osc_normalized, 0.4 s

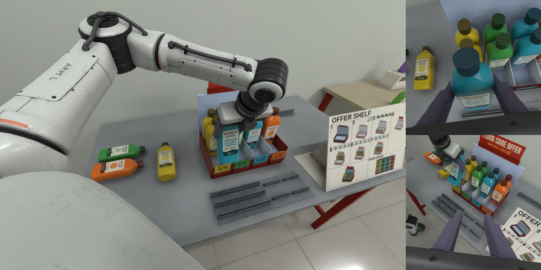R 573 -175 415, 7 74 -67, 99 -10 0, 44. L 509 218 247, 29 39 -87, 79 -62 -1, 70. Base. Head 36 42. Camera 138 49 594, 60 44 -67, 59 -81 0

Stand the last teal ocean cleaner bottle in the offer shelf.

[0.000, 0.000, 0.000, 0.000, 0.000, 0.000, 0.31, 0.436, -0.256, -0.003, 0.268, -0.205, -0.011, 0.06, 0.000, 0.000, 0.000, 0.000, 0.000]
